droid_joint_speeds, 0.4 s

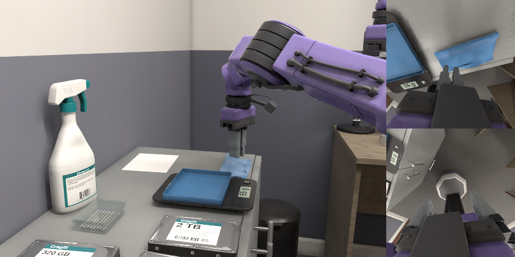R joints 142 28 76 108 102 108 -141, 356 -40 258, 0 0 -100, 0 -100 0, 94. L joints 109 13 56 56 -29 -94 79, 636 124 62, 0 0 -100, 29 -96 0, 13. Torso joints 628. Camera -69 699 337, 83 -51 -23, -53 -85 0

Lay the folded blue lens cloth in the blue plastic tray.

[0.00, 0.00, 0.00, 0.00, 0.00, 0.00, 0.00, 0.00, 0.12, 0.04, -0.19, 0.12, 0.10, 0.12, 0.60, 0.87, 0.000]
